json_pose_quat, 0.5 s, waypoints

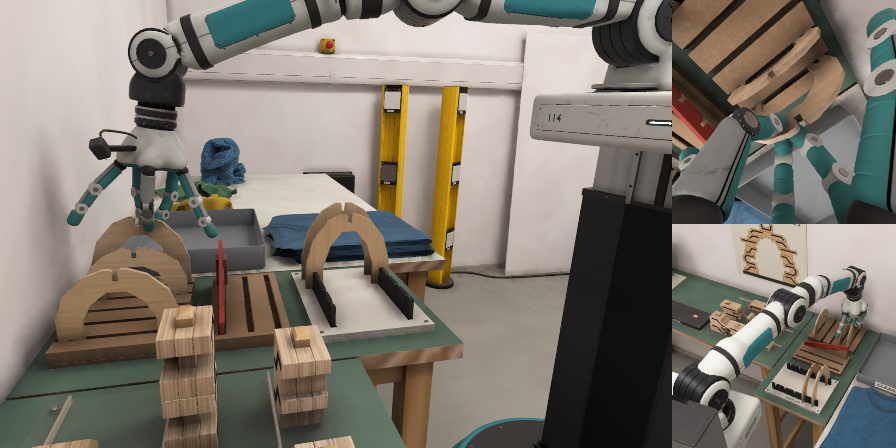R 811 -215 131, 14 -2 -99, -13 -99 0, 1, tips 0 -8 145, 98 -32 140, 5 7 146, -6 7 146, -96 -32 142. Base. Camera 781 525 320, -35 -90 -26, -93 36 2
{"arm": {"position": [0.811, -0.215, 0.131], "rotation": [0.004, 0.996, -0.063, 0.069], "gripper": 0.001, "thumb": [0.000, -0.008, 0.145], "index": [0.098, -0.032, 0.140], "middle": [0.005, 0.007, 0.146], "ring": [-0.006, 0.007, 0.146], "little": [-0.096, -0.032, 0.142]}, "base": [0.000, 0.000, 0.000]}

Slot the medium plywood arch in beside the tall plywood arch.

{"arm": {"position": [0.767, -0.199, 0.214], "rotation": [0.004, 0.996, -0.059, 0.068], "gripper": 0.025, "thumb": [0.000, 0.022, 0.121], "index": [0.090, -0.029, 0.145], "middle": [-0.013, -0.018, 0.122], "ring": [0.011, -0.016, 0.125], "little": [-0.100, -0.033, 0.139]}}
